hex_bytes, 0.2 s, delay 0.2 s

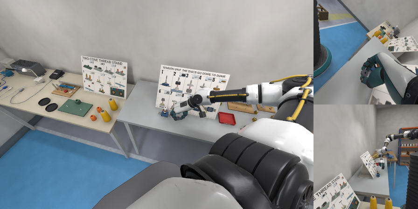R 133 617 404, 1 100 0, -100 1 8, 17, tips 15 30 124, 24 61 125, 6 64 125, -10 43 56, -22 42 51. Base. Head -32 50. Camera 688, 0 77 64, 100 0 0

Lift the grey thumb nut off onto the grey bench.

8187D98AA800800800F98800800800800800800800800800800800800800800800800800800800800
